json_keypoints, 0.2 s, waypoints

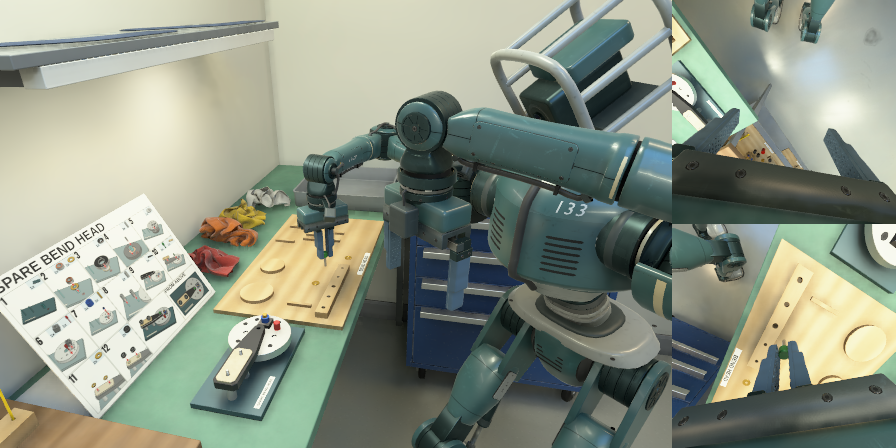R 304 -413 124, 0 1 -100, 100 -9 0, 12. L 414 46 328, 0 0 -100, 0 100 0, 110. Base. Camera 779 442 662, -46 -78 -43, -85 53 -4
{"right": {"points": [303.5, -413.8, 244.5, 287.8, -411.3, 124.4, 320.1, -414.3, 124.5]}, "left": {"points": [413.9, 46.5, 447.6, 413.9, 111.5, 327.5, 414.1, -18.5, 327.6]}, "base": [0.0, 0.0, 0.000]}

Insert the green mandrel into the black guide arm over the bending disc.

{"right": {"points": [353.4, -390.8, 251.6, 343.7, -389.1, 131.6, 363.8, -390.7, 131.6]}, "left": {"points": [414.1, 46.6, 447.5, 414.1, 111.5, 327.4, 414.2, -18.5, 327.6]}}
